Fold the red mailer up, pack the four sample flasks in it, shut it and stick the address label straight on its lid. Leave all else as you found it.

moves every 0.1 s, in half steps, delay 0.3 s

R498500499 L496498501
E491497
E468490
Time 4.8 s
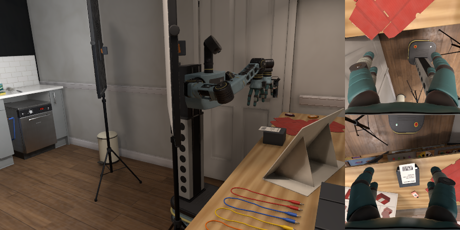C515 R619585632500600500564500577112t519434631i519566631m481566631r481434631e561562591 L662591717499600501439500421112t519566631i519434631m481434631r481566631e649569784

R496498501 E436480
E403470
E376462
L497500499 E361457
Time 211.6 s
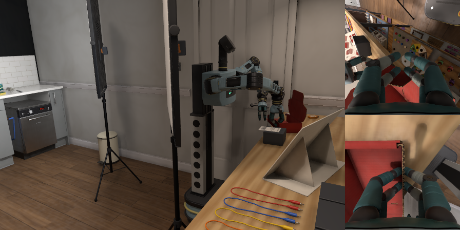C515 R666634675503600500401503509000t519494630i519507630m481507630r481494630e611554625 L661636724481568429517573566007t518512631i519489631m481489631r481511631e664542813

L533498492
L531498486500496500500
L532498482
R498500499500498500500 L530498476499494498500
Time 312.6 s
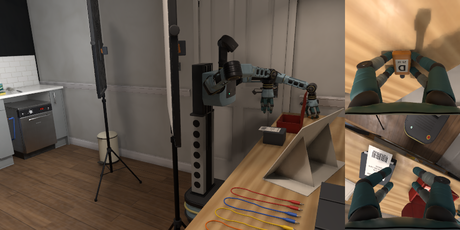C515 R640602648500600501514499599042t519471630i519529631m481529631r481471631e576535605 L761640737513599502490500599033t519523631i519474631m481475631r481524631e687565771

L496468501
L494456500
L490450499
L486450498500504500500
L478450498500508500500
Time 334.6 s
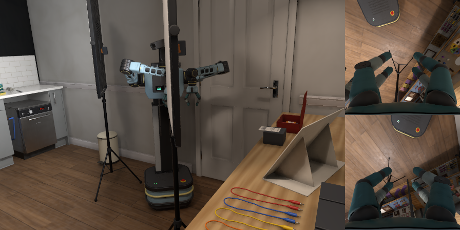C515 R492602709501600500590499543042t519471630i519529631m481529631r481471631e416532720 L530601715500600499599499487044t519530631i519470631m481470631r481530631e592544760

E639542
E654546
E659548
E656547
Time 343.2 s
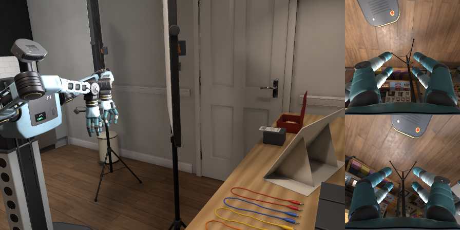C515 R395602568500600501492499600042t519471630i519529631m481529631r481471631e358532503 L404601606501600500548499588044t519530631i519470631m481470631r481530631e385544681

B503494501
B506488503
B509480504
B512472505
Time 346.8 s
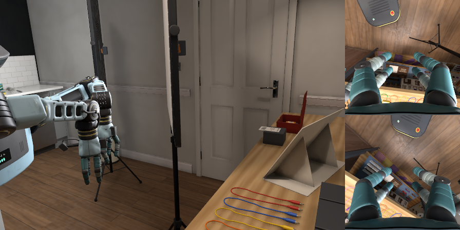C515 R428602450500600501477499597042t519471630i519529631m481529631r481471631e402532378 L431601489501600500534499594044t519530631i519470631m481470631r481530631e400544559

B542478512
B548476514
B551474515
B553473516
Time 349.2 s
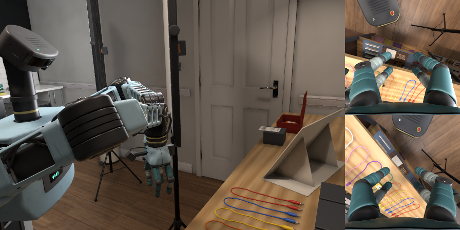C515 R485602429500600501462499593052t519465630i519534631m481534631r481466631e463533355 L479601469501600500523499597044t519530631i519470631m481470631r481530631e441544535

R587526470504466494500e512532496
R589528470504464494500
R589534468502466492500
R587540468502468492500
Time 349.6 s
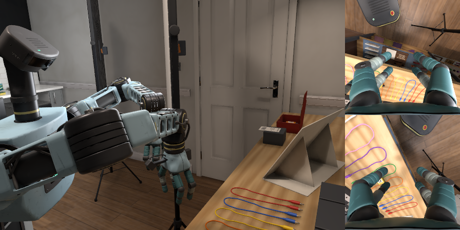C515 R498606425502600504446498584057t519463630i519536631m481537631r481463631e465538353 L479601469501600500523499597044t519530631i519470631m481470631r481530631e441544535

R585544468502472494500
R581546470504474494500
R575548472504476494500
R569550476502478494500e509540524
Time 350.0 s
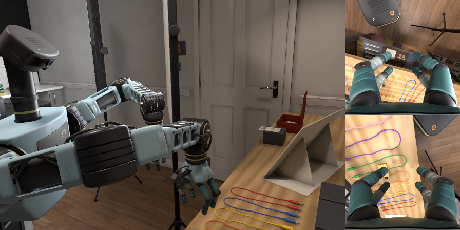C515 R513612420503600506431498572057t519463630i519536631m481537631r481463631e467544354 L479601469501600500523499597044t519530631i519470631m481470631r481530631e441544535

R561546480502480494500
R548540483502484494500
R530526489502488496500
R514514494
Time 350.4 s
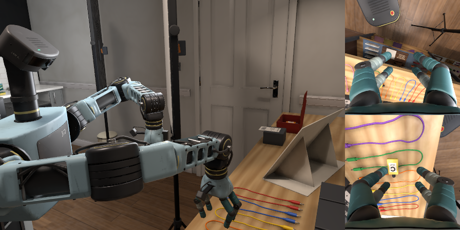C515 R526620415504600508421498561057t519463630i519536631m481537631r481463631e469552356 L479601469501600500523499597044t519530631i519470631m481470631r481530631e441544535

R504504496500498498500
hold
hold
hold
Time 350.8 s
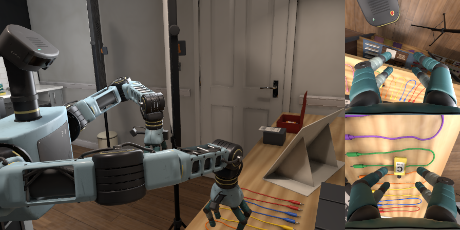C515 R531624414505599510417499556057t519463630i519536631m481537631r481463631e470557359 L479601469501600500523499597044t519530631i519470631m481470631r481530631e441543535

R498506500500502500500
R500516502
R500526500500504500500
R502532500500506498500
R502538498500506498500
R502542498500506498500
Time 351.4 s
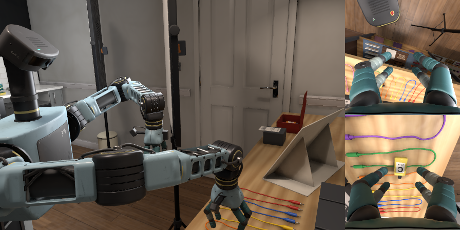C515 R531626414505599509418499557057t519463630i519536631m481537631r481463631e470557360 L479601469501600500523499597044t519530631i519470631m481470631r481530631e441543535

R502540496500506500500
R504538496500506500500
R504534496500506500500
R502530498
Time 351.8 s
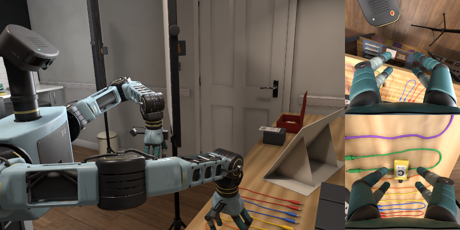C515 R532633414506599509420499560057t519463630i519536631m481537631r481463631e471562361 L479601469501600500523499597044t519530631i519470631m481470631r481530631e441543535

R498518498500504498500
R498508498
hold
hold
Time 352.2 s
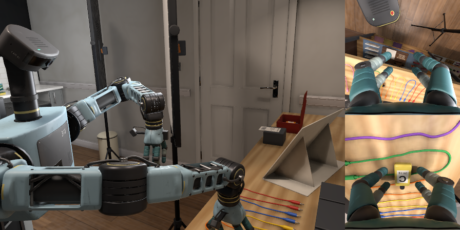C515 R533638413506599509421499562057t519463630i519536631m481537631r481463631e471565363 L479601469501600500523499597044t519530631i519470631m481470631r481530631e441543535

hold
Rt500505500i500495500m500495500r500505500
hold
Rt500505500m500495500r500505500
Rt500505500i500495500m500495500r500505500
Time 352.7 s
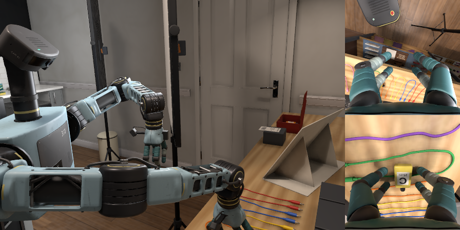C515 R533639413507599509422500563056t519464630i519536631m481536631r481464631e471565363 L479601469501600500523499597044t519530631i519470631m481470631r481530631e441543535

Ri500495500m500495500r500505500
Rt500504500m500495500r500505500
Rt500504500i500495500m500495500r500505500
Rt500504500i500496500m500495500r500505500
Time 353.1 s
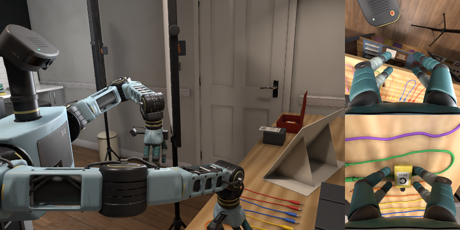C515 R533639413507599509422500563045t519469631i519531631m481531631r481469631e471565363 L479601469501600500523499597044t519530631i519470631m481470631r481530631e441543535

Rt500504500i500496500m500495500r500505500
Rt500504500i500499500m500495500r500505500
Rt500502500i500496499m500495499r500505499
Rt500506499i500488497m500488497r500512497
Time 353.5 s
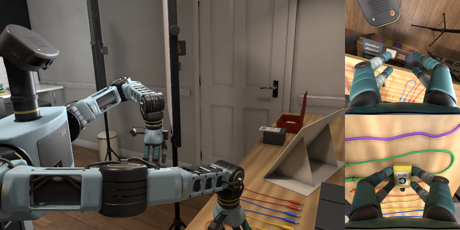C515 R533639413507599509422500563036t519474631i519526631m481526631r481474631e471565363 L479601469501600500523499597044t519530631i519470631m481470631r481530631e441543535

Rt500511497i500480494m500480493r500519494
Rt500512496i500480494m500480493r500520493
hold
hold
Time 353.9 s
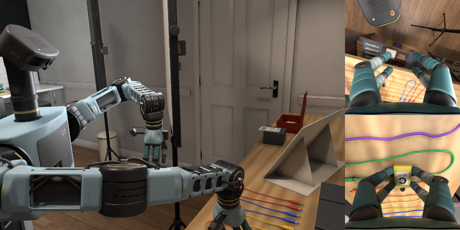C515 R533639413507599509422500563033t519475631i519525631m481524631r481476631e471565363 L479601469501600500523499597044t519530631i519470631m481470631r481530631e441543535

R496482498
R496464498e500478498 Le502502498
R494448496m500484495r500515495e500468494
R492440494e498462490
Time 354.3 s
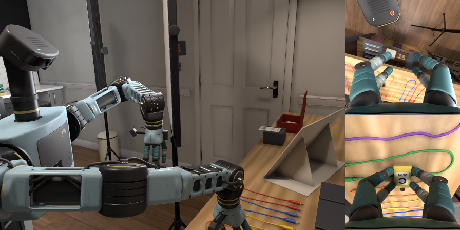C515 R533639413507599509422500563032t519476630i519524631m481522630r481478630e471565362 L479601469501600500523499597044t519530631i519470631m481470631r481530631e441544535

R484438494500508502500
R476440493500516504500
R462442501498522504500
R446442507498526504500
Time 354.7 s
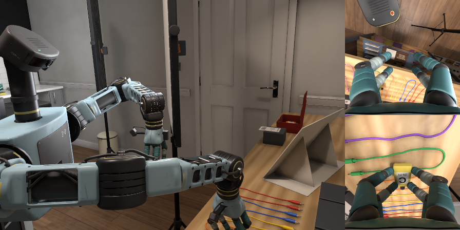C515 R533631413507599509422500563032t519476630i519524631m481518629r481482629e471560361 L479601469501600500523499597044t519530631i519470631m481470631r481530631e441544535

R428444516498528504500
R413446522498530504500
R403448526498530506500e487450480
R401450528498530506500e486450486
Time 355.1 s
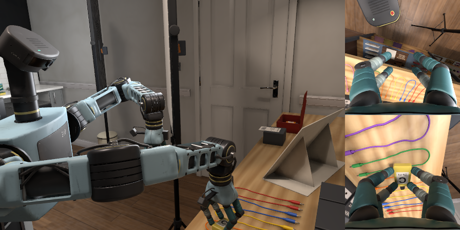C515 R527621414506600507431499572032t519476630i519524631m481518630r481482629e469553357 L480601469501600500523499597044t519530631i519470631m481470631r481530631e441544535

R403454526498532506500e486454492
R407456524498532506500e486460496
R411458522498532506500e486464500
R415460522498532506500e486466502
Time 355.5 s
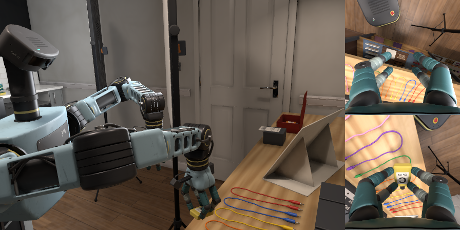C515 R511613418506600505445499583032t519476630i519524631m481518630r481482629e467545352 L479601469501600500523499597044t519530631i519470631m481470631r481530631e441543535

R417464520498530506500e488468504
R422468518498528506500e488472506
R426472516498526506500e490474506
R432476512498526506500e490478506
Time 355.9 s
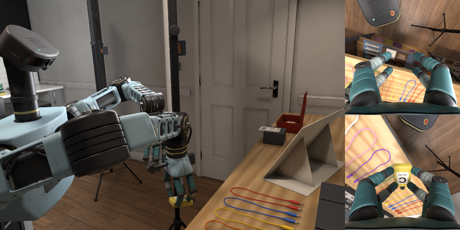C515 R496605422504600502463499593032t519476630i519524631m481518630r481482629e464536351 L479601469501600500523499597044t519530631i519470631m481470631r481530631e441544535

R440480510498522504500e492480506
R448486509498518504500e492484506
R464490507500512504500
hold
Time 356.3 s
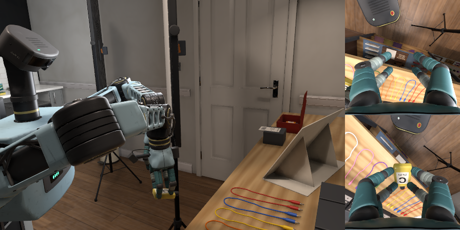C515 R484601425502600501478500597032t519476630i519524631m481518630r481482629e462532352 L479601469501600500523499597044t519530631i519470631m481470631r481530631e441544535

hold
hold
hold
R510504494500494498500
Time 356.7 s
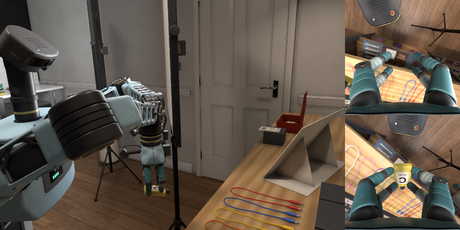C515 R480600426500600501483499599032t519476630i519524631m481518630r481482629e461530352 L479601469501600500523499597044t519530631i519470631m481470631r481530631e441544535

R524512491502488496500
R538518487502482494500
R548520485504480494500
R556524483504476492500
R560528482504474492500
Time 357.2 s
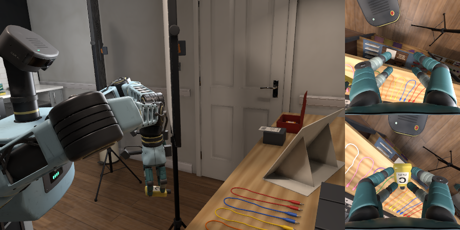C515 R482601426501600501480499598032t519476630i519524631m481518630r481482629e461531352 L479601469501600500523499597044t519530631i519470631m481470631r481530631e441544535

R566530482504472492500e510526490
R571534480506470492500e510528492
R575538480506468490500
R577540480506468490500
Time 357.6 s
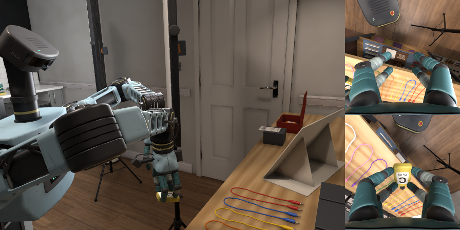C515 R491605423504600503467498595032t519476630i519524631m481518630r481482629e463536350 L479601469501600500523499597044t519530631i519470631m481470631r481530631e441544535

R581542480506468488500
R583542478506468490500
R587542478504470490500
R591544476504472490500e514544516
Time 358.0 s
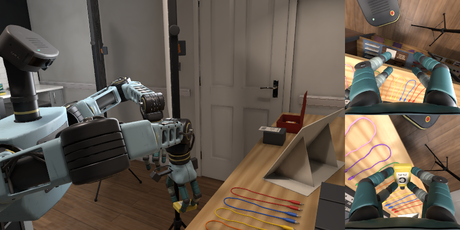C515 R503611420507599507451497587032t519476630i519524631m481517630r481482629e465541348 L479601469501600500523499597044t519530631i519470631m481470631r481530631e441544535

R591546476504474490500e513544520
R585546476504476490500e513546522
R571546480504476490500e511546520
R552550483504478490500e510544518
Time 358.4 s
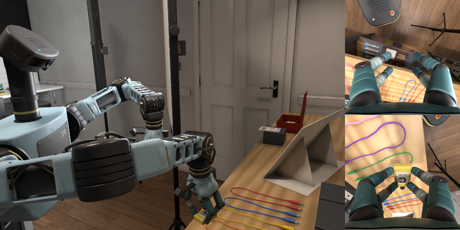C515 R518618417509599512436497577032t519476630i519524631m481517629r481482629e467549349 L479601469501600500523499597044t519530631i519470631m481470631r481530631e441544535

R532550489504482492500
R516552492502488494500
R506552498
R498550500
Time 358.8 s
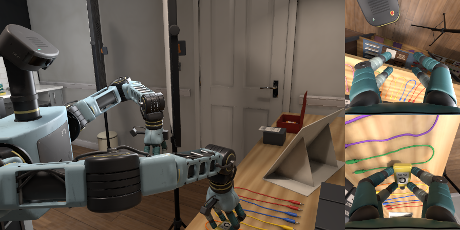C515 R531627413511598516426498567032t519476630i519524631m481517629r481482629e469556353 L480601469501600500523499597044t519530631i519470631m481470631r481530631e441543535

R498534500
hold
hold
hold
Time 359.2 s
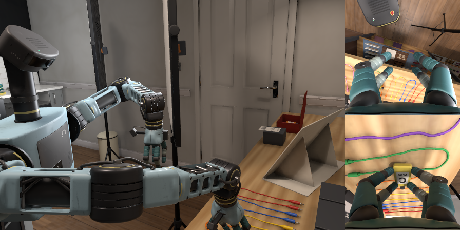C515 R533635413513598517422499563032t519476630i519524631m481517629r481482629e470562354 L479601469501600500523499597044t519530631i519470631m481470631r481530631e441544535

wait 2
R496500500
R496502500
R496504500
R498504500
